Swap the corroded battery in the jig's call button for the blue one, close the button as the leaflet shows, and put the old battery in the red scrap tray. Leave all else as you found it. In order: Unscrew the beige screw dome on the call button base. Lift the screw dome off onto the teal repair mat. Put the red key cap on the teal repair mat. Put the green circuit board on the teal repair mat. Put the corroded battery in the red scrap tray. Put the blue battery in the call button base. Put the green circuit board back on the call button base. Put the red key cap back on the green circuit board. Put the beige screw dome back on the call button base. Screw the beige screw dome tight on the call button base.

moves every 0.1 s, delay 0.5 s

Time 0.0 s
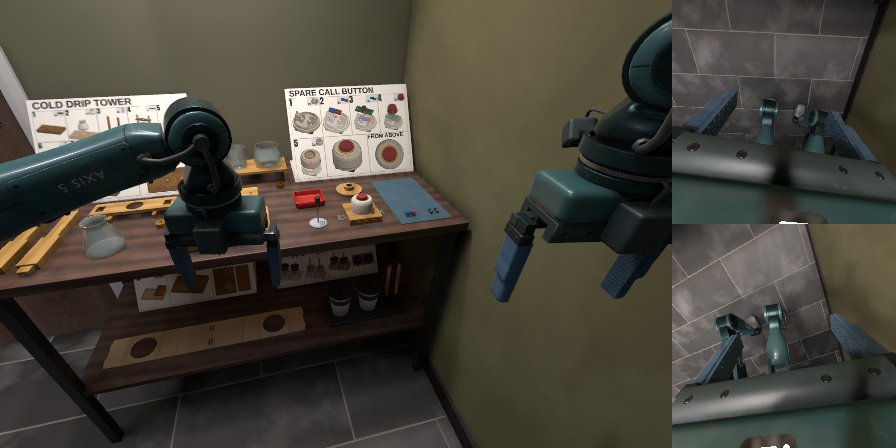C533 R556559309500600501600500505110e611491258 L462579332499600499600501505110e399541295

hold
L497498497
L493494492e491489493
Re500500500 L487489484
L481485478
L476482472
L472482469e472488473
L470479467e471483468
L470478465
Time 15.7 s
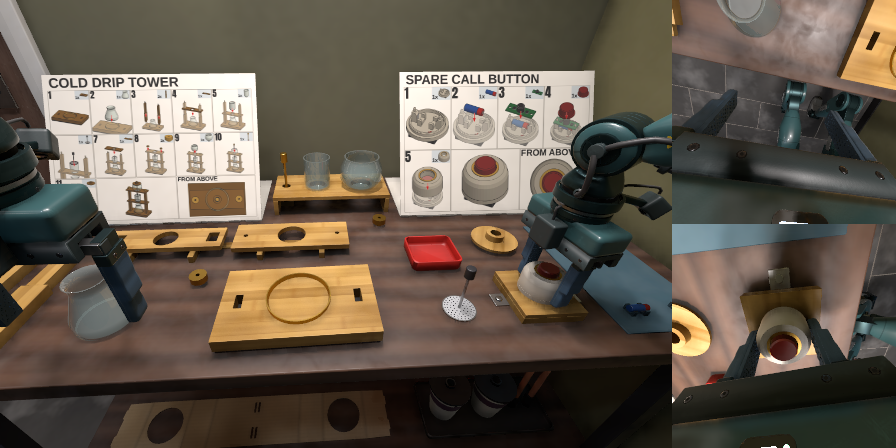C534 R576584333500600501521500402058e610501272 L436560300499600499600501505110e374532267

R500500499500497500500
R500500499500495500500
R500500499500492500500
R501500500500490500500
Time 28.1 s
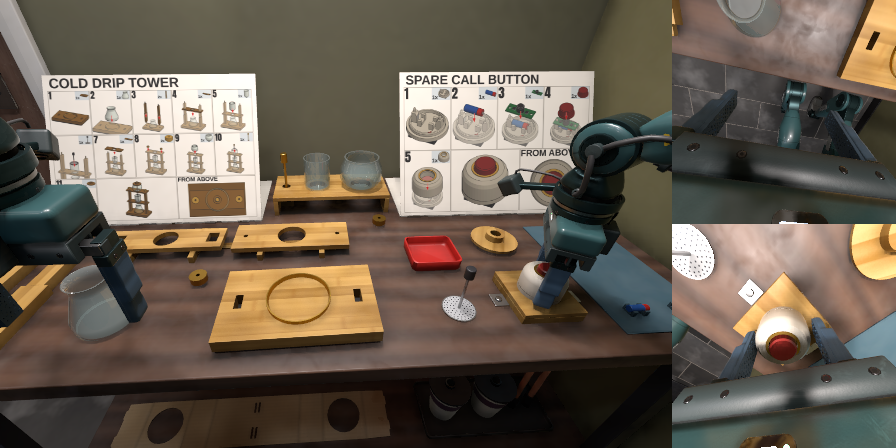C534 R576584334499600500547500588059e607498273 L436560300499600499600501505110e374532267

hold
hold
hold
R500500500500496500500
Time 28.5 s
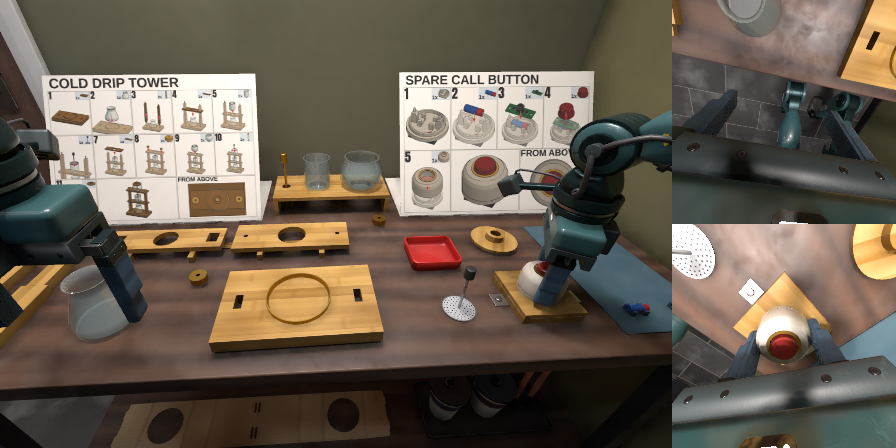C534 R576584334499600500546500589058e607498273 L436560300499600499600501505110e374532267

R500500500500492500500
R499500500500486500500
R499500500500481500500
R499500500500478500500
R500500500500477500500e508508499
R500500500500476500500
R500500500500478500500
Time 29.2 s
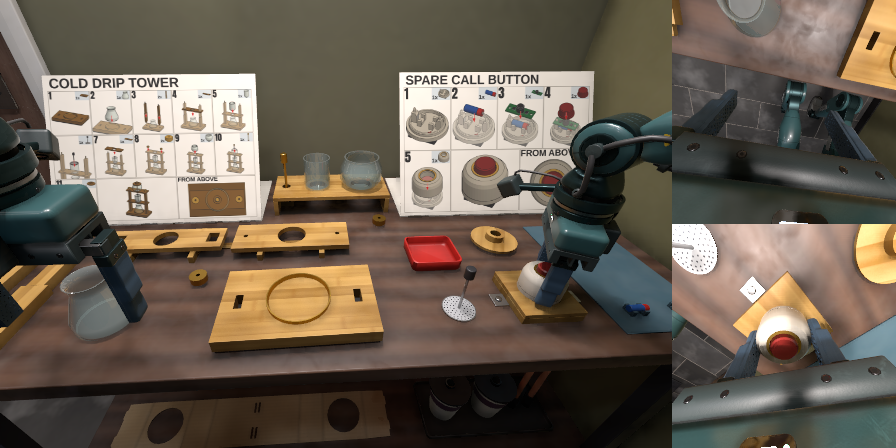C534 R576584333499600500538501592058e608498273 L436560300499600499600501505110e374532267

R500500500500478500500
R500500500500478500500
R500500500500477500500
R500500499500478500500
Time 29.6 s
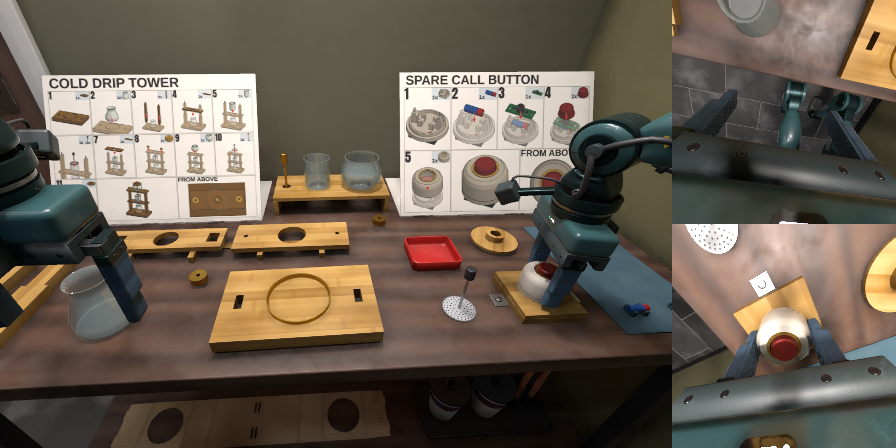C534 R575584333499600500510501599058e610501273 L436560300499600499600501505110e374532267

R500500499500478500500
R500500500500478500500
R500500500500477500500
R500499499500477500500
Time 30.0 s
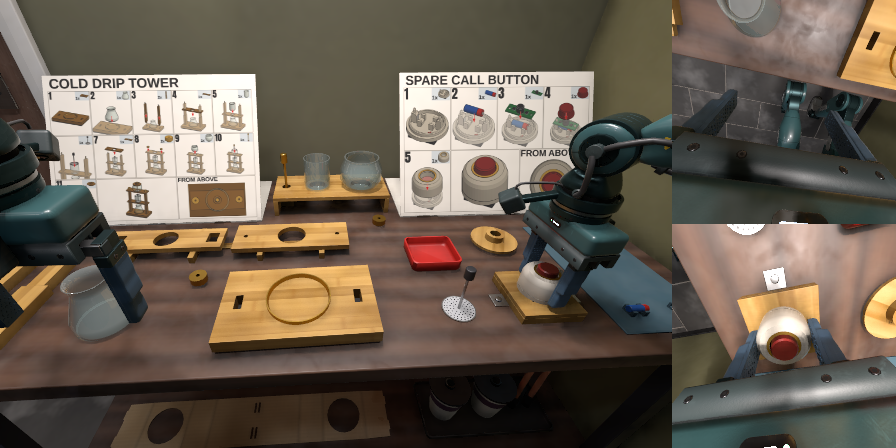C534 R575584333500600499482501598058e611502273 L436561300499600499600501505110e374532267

R500499499500478500500
R500499499500478500500e505507499
R500499499500478500500
R500499499500477500500
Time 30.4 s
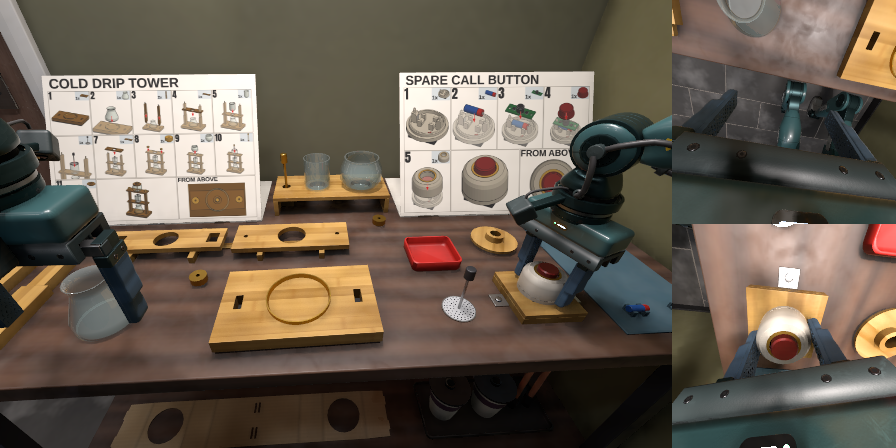C534 R576584333500600499455500589058e612504273 L436561300499600499600501505110e374532267

R500500499500478500500
R500500500499478500500
R500500500499479500500
R500500499500477500500
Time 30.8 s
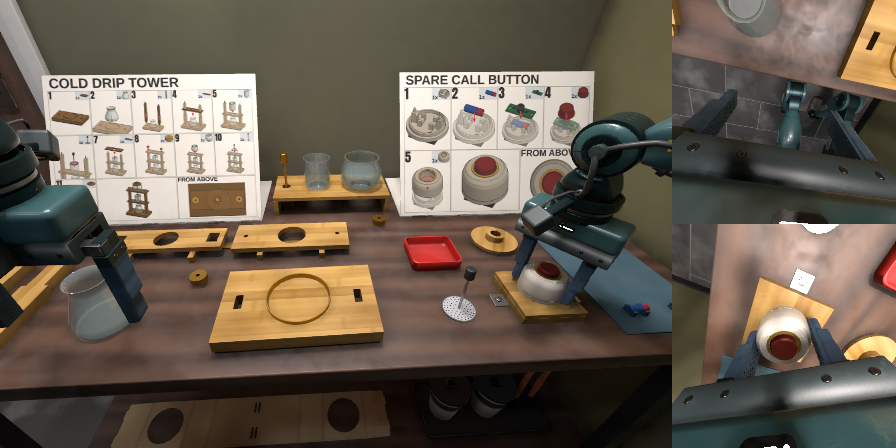C534 R576584333500600500432500573059e614506272 L436561300499600499600501505110e374532267

R500500499500478500500
R500500499499480500500
R500500499499481500500
R500500500500481500500
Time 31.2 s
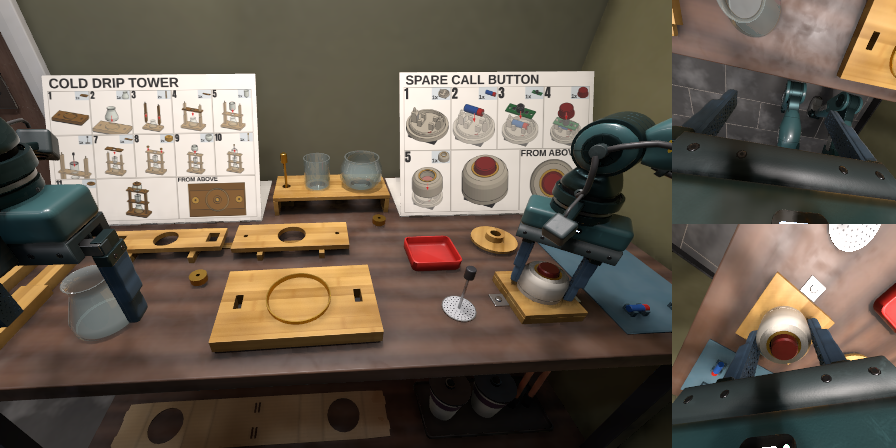C534 R576584333500600499414500551058e614507273 L436560300499600499600501505110e374532267

R500500500500481500500e504506500
R500500500500481500500
R500500500500481500500
R500500500500481500500
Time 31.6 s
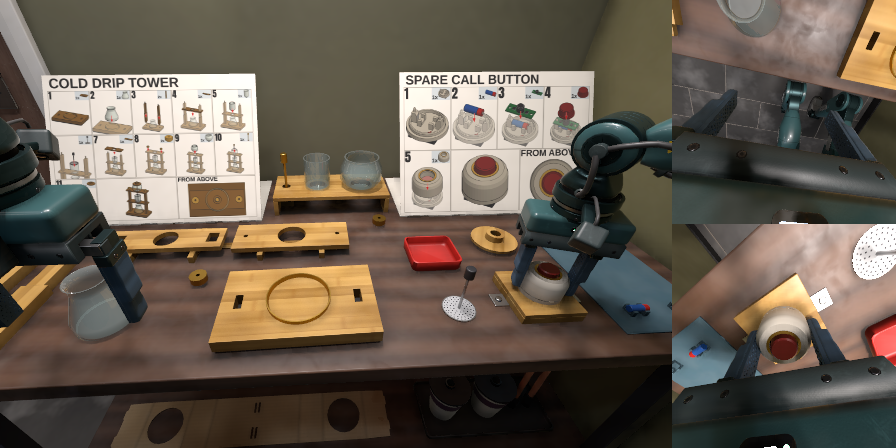C534 R576584333500600499403501523058e615508273 L436560300499600499600501505110e374532267

R500500500500480500500
R500500500500480500500
R500499499500481500500
R501499499500481500500
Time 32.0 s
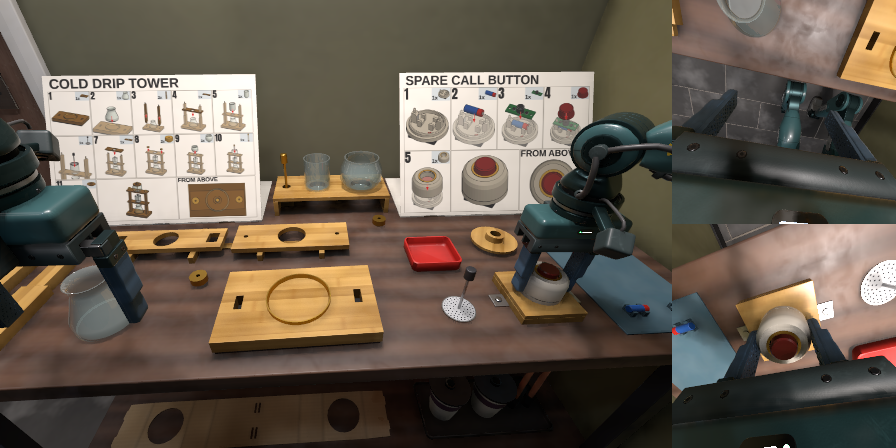C534 R576584333501600500400501494058e616510273 L436561300499600499600501505110e374532267

R500499499499481500500
R500500500499481500500
R500500500500481500500e502505500
R500500499500481500500
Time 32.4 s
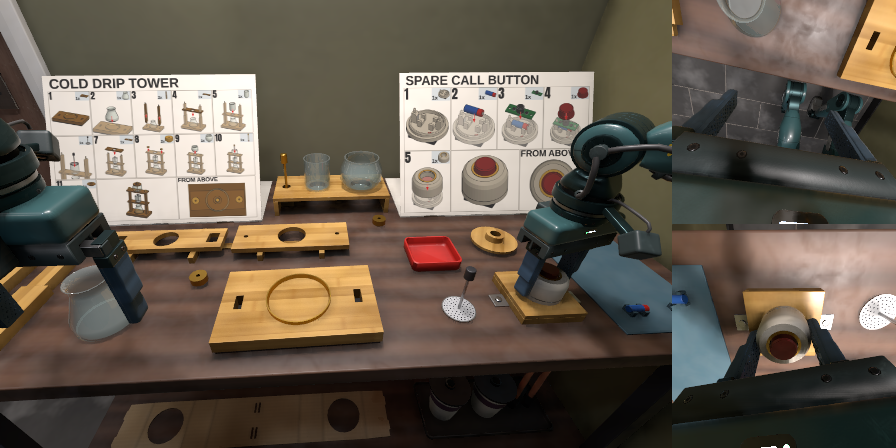C534 R576584333501600500406501466058e617511273 L436561300499600499600501505110e374532267

R500500500500481500500
R500500500500481500500
R500499500500480500500
R500499500500481500500
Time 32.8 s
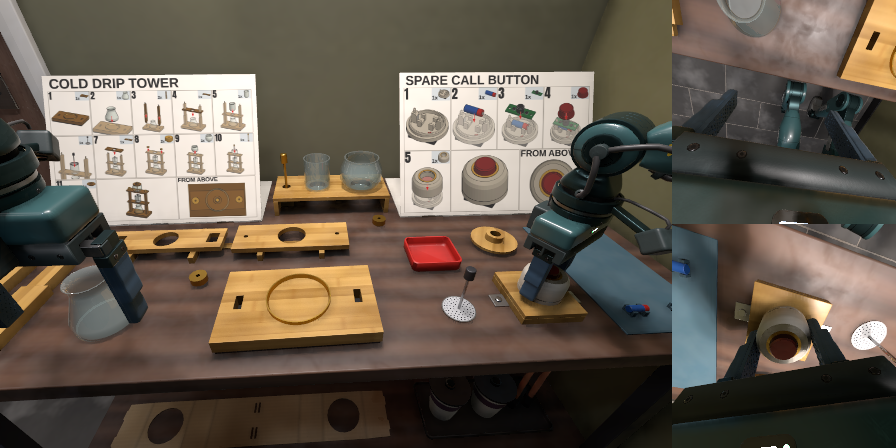C534 R576584333501600500419500441058e617512273 L436561300499600499600501505110e374532267

R500499500500485500500
R501499500500489500500
hold
hold
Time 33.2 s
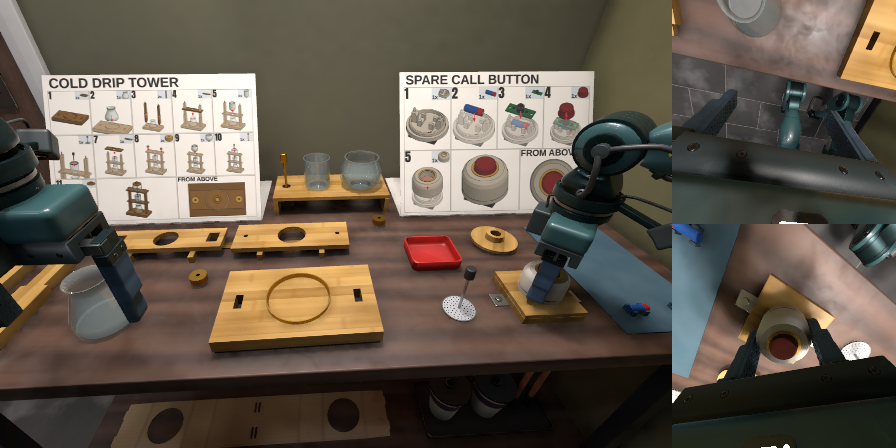C534 R576584333501600500439500420058e618513273 L436560300499600499600501505110e374532267

R500500500500500499500
hold
hold
R500499500500497500500
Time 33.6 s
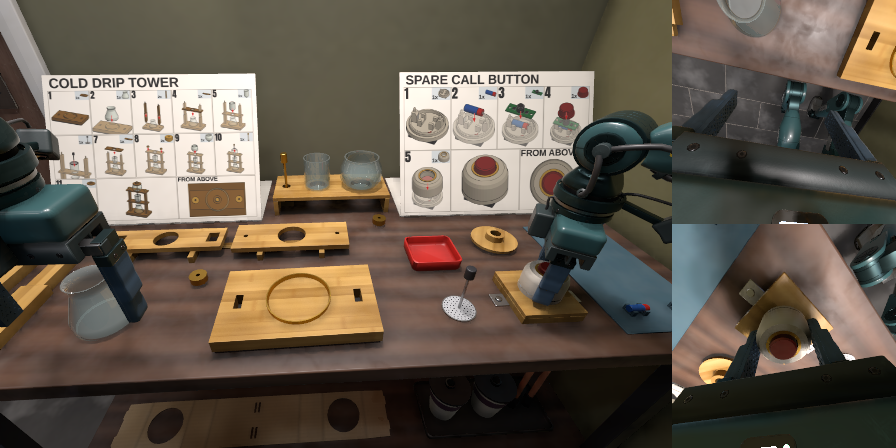C534 R576584333500600500454500411058e618514273 L436560300499600499600501505110e374532267

R500499500500494500500
R500499500500490500500
R500500500500487500500
R501500500500486500500e502505500
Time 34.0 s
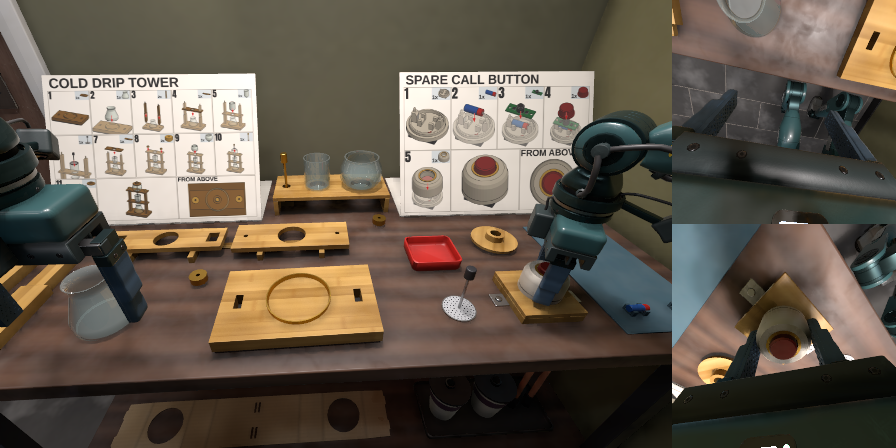C534 R576584333501600500454501411058e618513273 L436560300499600499600501505110e374532267

R501499500500486500500
R501499500500486500500
R500499500500486500500
R500499500500486499500
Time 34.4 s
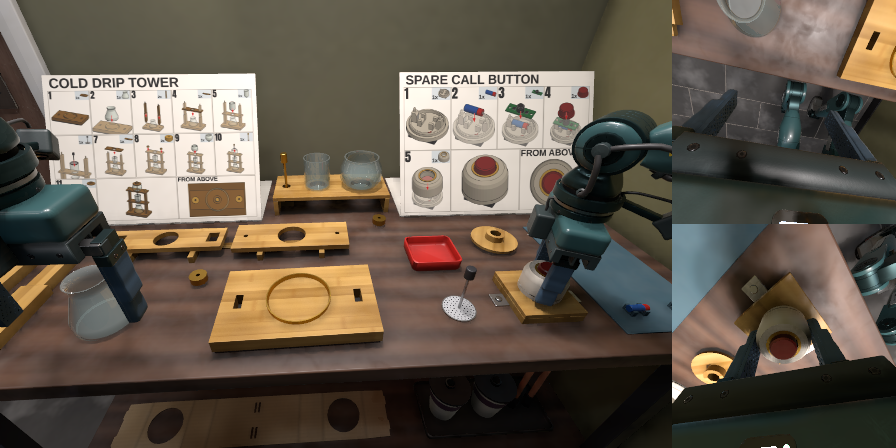C534 R576584333501600500466501406058e618514273 L436560300499600499600501505110e374532267

R501499500500486499500
R501499499500488500500
R501500499500492500500
hold
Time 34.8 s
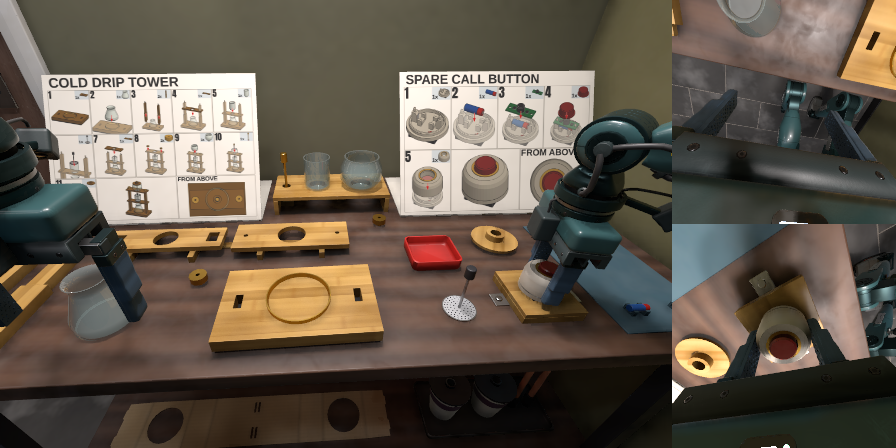C534 R576583333500600501486501401058e618515273 L436560300499600499600501505110e374532267

R500500500499499499500
hold
hold
R501500500500496500500
